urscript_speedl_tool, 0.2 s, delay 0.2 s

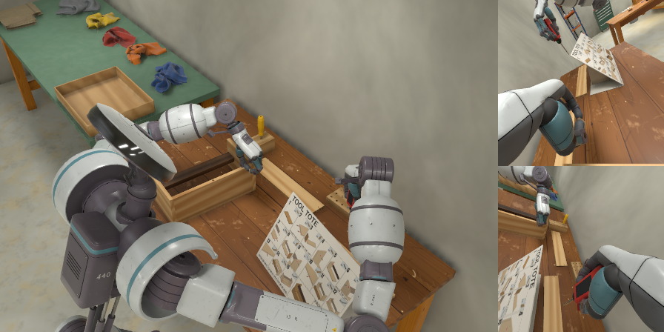R 312 1141 1138, 0 100 0, 0 0 100, 33, tips 4 30 150, 31 79 153, 9 89 155. L -10 1313 1467, 7 100 -4, -78 8 62, 0, tips 24 -46 133, 28 -69 135, 9 -56 78. Base. Camera 1500, -1 66 75, 100 1 0

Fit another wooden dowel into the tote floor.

speedl(in_tool([0.000, 0.000, 0.000, 0.00, 0.00, 0.00]), a=5) # right
rq_move(217) # right
set_thumb([0.000, 0.000, 0.000]) # right
set_index([0.000, 0.000, 0.000]) # right
set_middle([0.000, 0.000, 0.000]) # right
speedl(in_tool([0.158, 0.144, -0.067, 0.00, 0.05, 0.27]), a=5) # left
rq_move(255) # left
set_thumb([0.000, 0.000, 0.000]) # left
set_index([0.000, 0.000, 0.000]) # left
set_middle([0.000, 0.000, 0.000]) # left
set_base([0.000, 0.000, 0.00])
